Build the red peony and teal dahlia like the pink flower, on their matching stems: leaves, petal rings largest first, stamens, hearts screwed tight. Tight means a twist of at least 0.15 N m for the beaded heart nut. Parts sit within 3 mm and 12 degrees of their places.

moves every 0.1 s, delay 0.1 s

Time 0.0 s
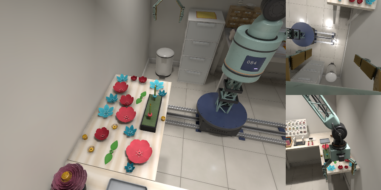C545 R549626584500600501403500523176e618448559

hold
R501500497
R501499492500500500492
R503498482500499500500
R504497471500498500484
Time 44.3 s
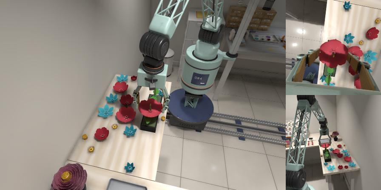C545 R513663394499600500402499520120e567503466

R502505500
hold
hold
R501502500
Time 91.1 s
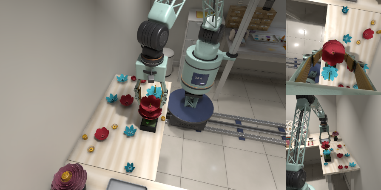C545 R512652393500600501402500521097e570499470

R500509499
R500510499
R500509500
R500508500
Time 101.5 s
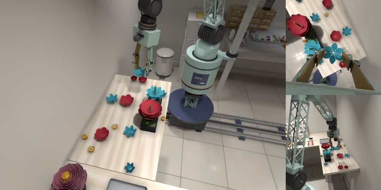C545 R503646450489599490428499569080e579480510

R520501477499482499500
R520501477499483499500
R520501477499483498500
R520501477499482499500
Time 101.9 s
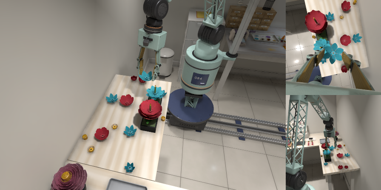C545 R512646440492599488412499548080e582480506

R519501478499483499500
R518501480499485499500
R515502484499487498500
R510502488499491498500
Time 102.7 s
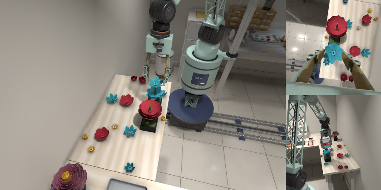C545 R521647430497599486402500521080e583481502

hold
R499500501500499500500
R500500502500498500500
R500500502
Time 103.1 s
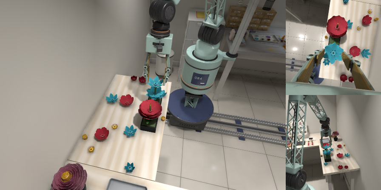C545 R521647430497599485402500519080e583481503

R500501501500499500500
R500502501
R500504500
R500505500
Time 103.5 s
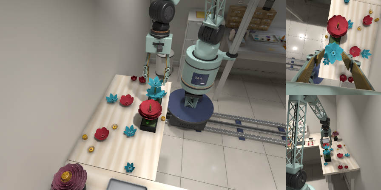C545 R521648430497599485402500519080e583481502

R500507500
R501507500
R500507500
R500507501
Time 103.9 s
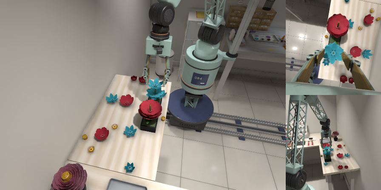C545 R521651430497599485402500519080e581482501

R500507500
R500507500
R500506500
R500505501
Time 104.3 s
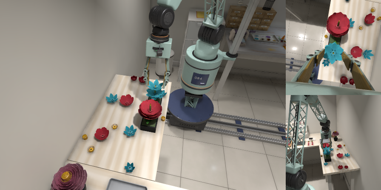C545 R521654430497599485402500519080e580483499

hold
R500501500
hold
hold
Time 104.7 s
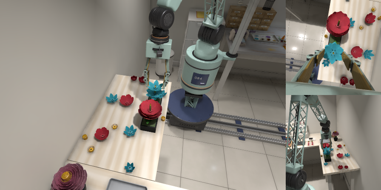C545 R521654430497599485402500519080e579483499

R500501501
R500503501
R500505501
R500508501
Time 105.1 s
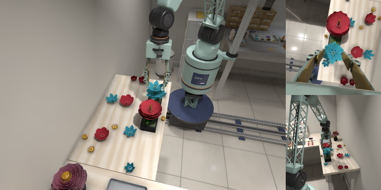C545 R521655430497599485402500518080e579484499

R500510501
R500511501
R500511500
R500509500
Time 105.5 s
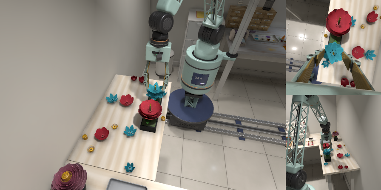C545 R521660430497599485402500519080e577485496

R500506500
R500503500
hold
hold
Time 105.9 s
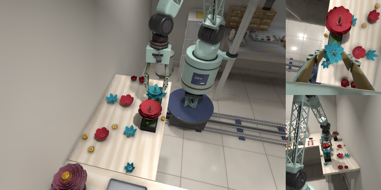C545 R521661430497599485402500519080e576486495

R500500500
hold
R500500500500500500514
R500500500500500500512
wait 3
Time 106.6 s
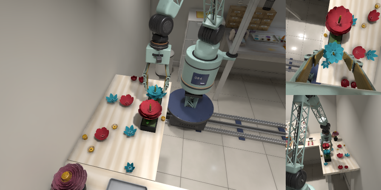C545 R521661430497599485402500519092e576486495

hold
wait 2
R499495500
R499489500
R500480500
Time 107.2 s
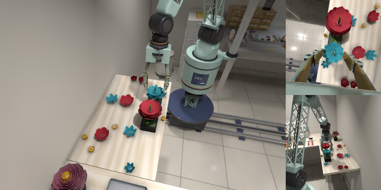C545 R521659430497599485402500519092e577485496

R499475500
R496477501500498500500
R492483501501496500504
R488492501502492499500
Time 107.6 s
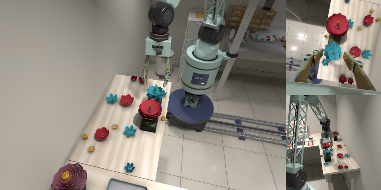C545 R519650431497599485401499516093e581482501

R483497500502489499500
R477501501502486499500
R474501502503484500500
R474501502503484501500
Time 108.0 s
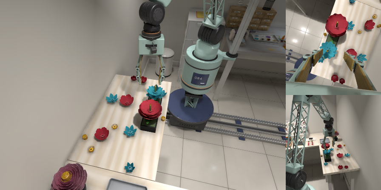C545 R509649431501599488400501495096e574485499

R475501502503484501500
R474500504503484501500
R474501503503484502505
R474505502503484502500
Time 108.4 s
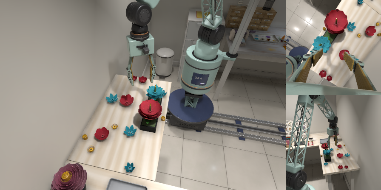C545 R498649432503600493405501470097e566489496

R474510502503484502500
R474519502502484502500
R475525502502484503500
R474532502502484503500
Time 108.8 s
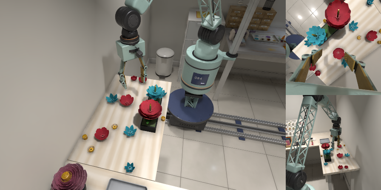C545 R486656433503600497415501447101e556496491

R476536502502485503500
R480537502501488503503
R485537501501491503500
R491537501501494503500
